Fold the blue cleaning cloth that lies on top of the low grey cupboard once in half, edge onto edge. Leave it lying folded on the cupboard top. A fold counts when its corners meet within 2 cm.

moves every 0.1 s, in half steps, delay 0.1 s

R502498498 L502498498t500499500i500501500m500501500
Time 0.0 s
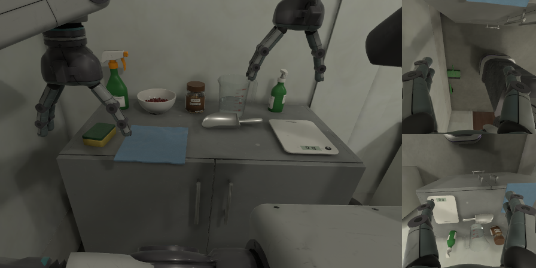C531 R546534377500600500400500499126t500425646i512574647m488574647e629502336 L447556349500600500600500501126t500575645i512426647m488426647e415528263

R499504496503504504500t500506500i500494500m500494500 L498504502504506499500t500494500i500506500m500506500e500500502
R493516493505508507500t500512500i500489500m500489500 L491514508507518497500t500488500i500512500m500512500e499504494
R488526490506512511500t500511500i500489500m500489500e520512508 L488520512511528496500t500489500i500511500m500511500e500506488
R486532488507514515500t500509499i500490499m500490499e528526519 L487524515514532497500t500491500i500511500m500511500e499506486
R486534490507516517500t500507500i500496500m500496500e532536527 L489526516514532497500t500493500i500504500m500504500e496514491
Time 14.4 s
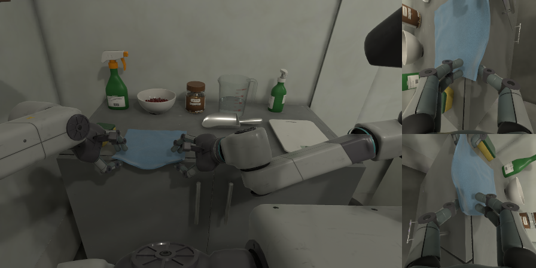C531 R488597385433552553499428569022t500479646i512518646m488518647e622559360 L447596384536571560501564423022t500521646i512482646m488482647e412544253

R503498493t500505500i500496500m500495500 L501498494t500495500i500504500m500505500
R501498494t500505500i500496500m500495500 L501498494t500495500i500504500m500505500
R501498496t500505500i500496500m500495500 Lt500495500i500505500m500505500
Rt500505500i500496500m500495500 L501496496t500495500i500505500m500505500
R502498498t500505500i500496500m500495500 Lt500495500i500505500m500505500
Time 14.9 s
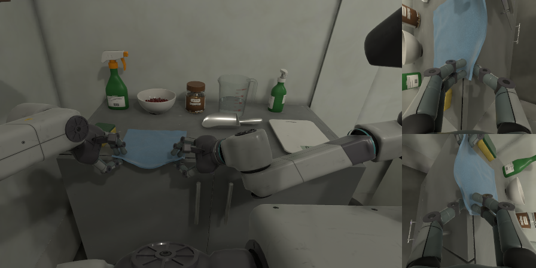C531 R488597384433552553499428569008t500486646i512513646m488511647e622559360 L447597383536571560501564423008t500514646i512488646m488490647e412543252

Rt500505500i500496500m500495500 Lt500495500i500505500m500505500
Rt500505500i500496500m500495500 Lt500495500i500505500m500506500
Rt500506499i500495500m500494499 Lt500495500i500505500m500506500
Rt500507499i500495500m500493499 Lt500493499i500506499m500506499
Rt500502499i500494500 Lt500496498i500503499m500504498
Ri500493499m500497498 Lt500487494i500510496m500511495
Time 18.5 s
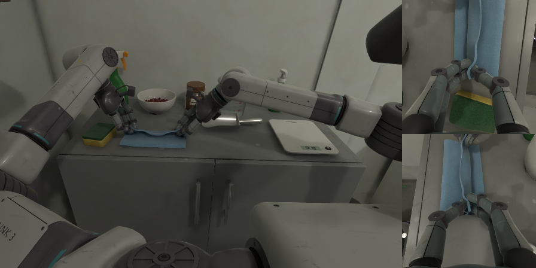C531 R488595418434574510499486599000t500492646i512504646m488505648e607556358 L447594418536591519501520402000t500507646i512496647m488496648e420573315

L502496498
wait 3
Rt500521488i500487493m500483491 Lt500479488i500515492m500516491
Rt500504495i500502498m500499497 Lt500496495i500499497m500500497
R504494497t500485499i500517500m500515499 L502494498t500515499i500484499m500481499
Rt500480500i500523501m500521500 Lt500522500i500477501m500476500
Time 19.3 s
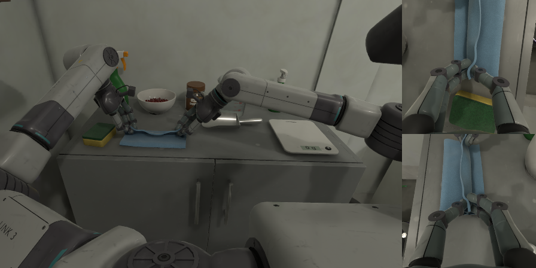C531 R488595418434574510499486599000t500492646i512505646m488505647e607557358 L447594418536591518501519402000t500507646i512495646m488496647e420573315

Rt500478501i500523501m500524500 Lt500523501i500477501m500476500
R502496498t500488500i500513500m500514500 Lt500512500i500487500m500487500
Rt500496500i500505500 Lt500504500m500495500
Li500499500
hold
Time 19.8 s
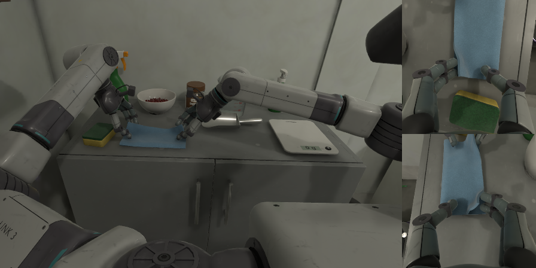C531 R488594418434574510499486599042t500470646i512529647m488529647e607556358 L447594418536591518501519402043t500531646i512471647m488470647e420572315

hold
Lm500501500
L502494498
R504484501 L500482500
R505466507e484486499 L499464506
R510446500e491476498 L498444500e510482522
R517432484e510472500 L495430485
R524424465e527468501 L491418465
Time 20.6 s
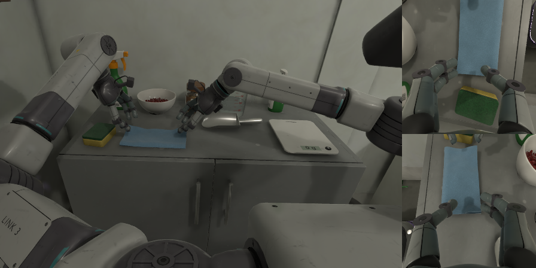C531 R489587419434574510499486599042t500470646i512529647m488529647e607553358 L446586419536591518501519402042t500531646i512471647m488471647e421571318

R525432450e535472502 L492426449
R523442451e533476500 L492436449
R518460458e524486499 L494454456
R513474473e512492500 L496472470
R506488487
